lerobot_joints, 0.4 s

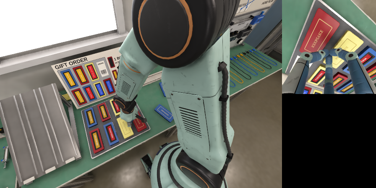R joints -21 17 139 -10 18 -62, 280 116 880, 0 0 -100, -3 100 0, 3, tips 0 -8 145, 9 5 145, -8 5 145. Torso joints 278. Base. Head -28 56. Camera 35 177 1516, 49 -26 -83, -47 -88 0
{"j1.pos": -21.1, "j2.pos": 16.7, "j3.pos": 138.6, "j4.pos": -9.5, "j5.pos": 17.6, "j6.pos": -61.6, "grip.pos": 2, "thumb_x.pos": 0.0, "thumb_y.pos": -8.2, "thumb_z.pos": 145.4, "index_x.pos": 8.7, "index_y.pos": 4.8, "index_z.pos": 145.3, "middle_x.pos": -8.5, "middle_y.pos": 4.7, "middle_z.pos": 145.5, "t1.pos": 277.6, "forward.pos": 0.0, "left.pos": 0.0, "turn_left.pos": 0.0, "pan.pos": -28.1, "tilt.pos": 56.0}

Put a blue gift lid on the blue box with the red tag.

{"j1.pos": -5.0, "j2.pos": 14.5, "j3.pos": 142.0, "j4.pos": -2.9, "j5.pos": 16.0, "j6.pos": -91.1, "grip.pos": 28, "thumb_x.pos": 0.0, "thumb_y.pos": -32.2, "thumb_z.pos": 146.8, "index_x.pos": 27.9, "index_y.pos": 16.1, "index_z.pos": 146.6, "middle_x.pos": -28.2, "middle_y.pos": 15.9, "middle_z.pos": 146.7, "t1.pos": 277.7, "forward.pos": 0.0, "left.pos": 0.0, "turn_left.pos": 0.0, "pan.pos": -28.0, "tilt.pos": 56.0}
